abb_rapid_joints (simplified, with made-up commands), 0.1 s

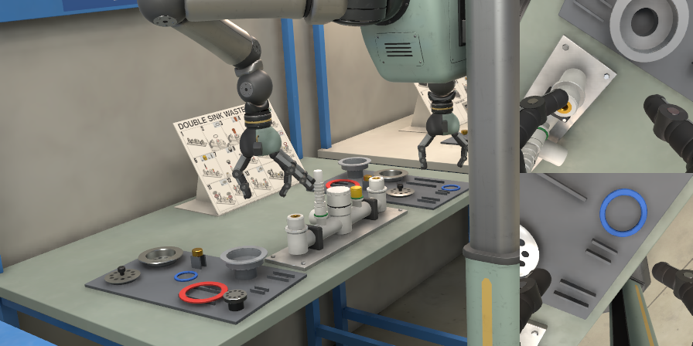R joints 78 91 -122 119 -50 -19 -103, 270 -457 95, 0 0 -100, -83 -56 0, 83, tips 0 -55 145, 23 102 129, 0 45 146, -23 100 132. L joints 99 49 -126 133 -64 -14 22, 349 225 190, 0 -1 -100, 83 55 -1, 61, tips 0 40 145, 23 -102 129, 0 -39 147, -23 -103 129. Torso joints 938. Base. Camera -706 1397 641, 65 -72 -25, -75 -65 -9
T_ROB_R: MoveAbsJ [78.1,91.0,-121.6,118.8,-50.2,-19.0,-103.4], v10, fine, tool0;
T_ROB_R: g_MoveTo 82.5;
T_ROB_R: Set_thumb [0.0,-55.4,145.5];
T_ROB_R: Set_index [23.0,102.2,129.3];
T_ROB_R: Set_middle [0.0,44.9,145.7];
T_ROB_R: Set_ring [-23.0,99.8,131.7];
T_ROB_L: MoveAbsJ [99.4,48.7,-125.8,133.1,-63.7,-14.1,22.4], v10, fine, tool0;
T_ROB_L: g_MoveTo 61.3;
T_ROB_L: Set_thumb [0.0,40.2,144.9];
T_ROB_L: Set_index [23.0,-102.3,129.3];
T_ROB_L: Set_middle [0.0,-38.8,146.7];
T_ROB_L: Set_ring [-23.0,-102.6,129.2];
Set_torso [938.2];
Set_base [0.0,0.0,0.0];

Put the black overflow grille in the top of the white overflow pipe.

T_ROB_R: MoveAbsJ [76.5,90.3,-123.3,113.2,-45.5,-16.6,-108.0], v300, fine, tool0;
T_ROB_R: g_MoveTo 66.5;
T_ROB_R: Set_thumb [0.0,-46.7,144.4];
T_ROB_R: Set_index [23.0,102.5,129.4];
T_ROB_R: Set_middle [0.0,36.7,136.4];
T_ROB_R: Set_ring [-23.0,103.2,128.4];
T_ROB_L: MoveAbsJ [94.1,59.7,-124.2,130.4,-64.2,-17.4,9.3], v500, fine, tool0;
T_ROB_L: g_MoveTo 61.7;
T_ROB_L: Set_thumb [0.0,40.7,144.9];
T_ROB_L: Set_index [23.0,-102.2,129.4];
T_ROB_L: Set_middle [0.0,-39.2,146.8];
T_ROB_L: Set_ring [-23.0,-102.6,129.4];
Set_base [0.1,-0.1,0.0];
